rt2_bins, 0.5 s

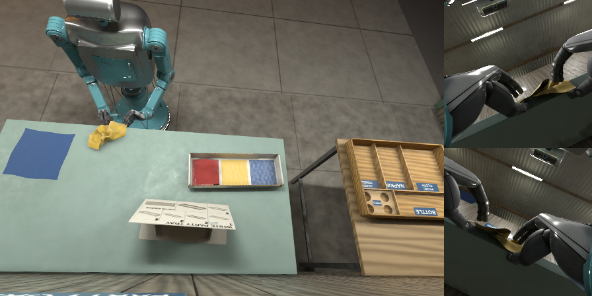R 423 -43 780, 92 36 13, -12 -4 99, 31, tips 15 24 124, 21 70 125, 4 70 125. L 416 61 790, 91 -40 12, 11 -4 -99, 24, tips 15 -28 124, 21 -66 125, 4 -67 125. Base. Camera 1134 469 2076, -42 11 -90, -1 99 13

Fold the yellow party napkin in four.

0 123 128 130 128 128 128 208 128 135 128 128 122 128 128 122 128 126 128 129 128 128 128 216 128 123 128 128 134 128 128 133 128 128 128 128
